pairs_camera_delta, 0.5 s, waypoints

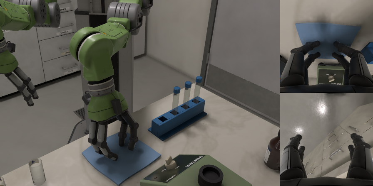R -385 12 858, -2 84 54, 100 6 -5, 126, tips 18 -74 147, 18 74 147, -18 74 147, -18 -74 147. L -54 136 723, 21 93 31, 72 -36 60, 33, tips 18 25 146, 18 -24 146, -18 -25 147, -18 25 147. Camera 1437, 2 -84 -54

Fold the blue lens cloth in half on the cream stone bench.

R: position x=+0 y=+1 z=+0 | L: position x=-1 y=-6 z=+19 rotation rx=+5.0 ry=-2.5 rz=+4.1 grip=-15 thumb thumb_x=+0 thumb_y=-7 thumb_z=-2 index index_x=+0 index_y=+11 index_z=-3 middle middle_x=+0 middle_y=+13 middle_z=-4 ring ring_x=+0 ring_y=-13 ring_z=-4
